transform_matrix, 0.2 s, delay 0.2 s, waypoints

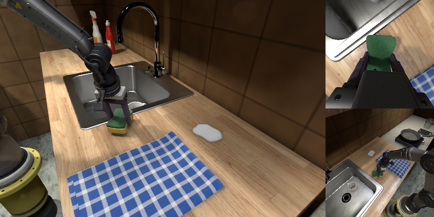R 347 -37 949, 17 20 -97, 76 -66 0, 48. Camera 215 -529 1320, 43 71 -56, 85 -52 0
matrix: 0.634 0.755 0.167 0.347 0.729 -0.656 0.198 -0.037 0.259 -0.003 -0.966 0.949; gripper: 0.048

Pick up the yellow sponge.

matrix: 0.717 0.670 0.191 0.377 0.647 -0.742 0.176 -0.047 0.259 -0.003 -0.966 0.972; gripper: 0.046
